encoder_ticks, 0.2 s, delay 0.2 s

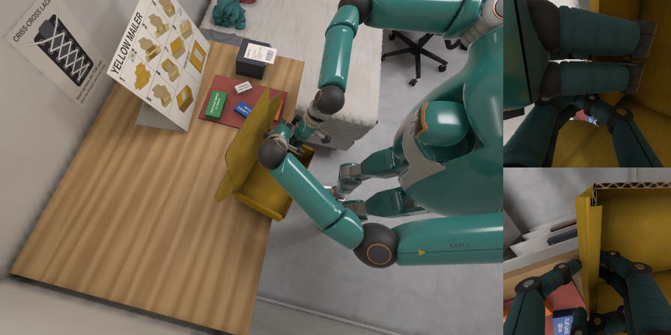R joints 81 41 -76 105 64 -75 17, 465 -40 39, 23 10 -97, 39 90 19, 12, tips 0 -16 142, 12 13 146, -12 13 146. L joints 70 24 -46 66 97 -75 -77, 504 -71 81, -21 -68 -70, 39 60 -70, 0, tips 0 -13 136, 12 -1 145, -12 -5 147. Torso joints 470. Base. Camera 615 307 741, -3 -35 -94, -100 -5 5
2971,2515,1178,3237,2771,1196,2246,12,0,-16,142,12,13,146,-12,13,146,2846,2319,1526,2794,3150,1199,1169,0,0,-13,136,12,-1,145,-12,-5,147,470,0,0,2048

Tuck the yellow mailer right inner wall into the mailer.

2974,2516,1179,3241,2771,1193,2249,10,0,-14,145,12,12,146,-12,12,146,2855,2334,1538,2820,3154,1178,1198,0,0,4,145,12,-3,146,-12,-4,146,469,0,0,2048
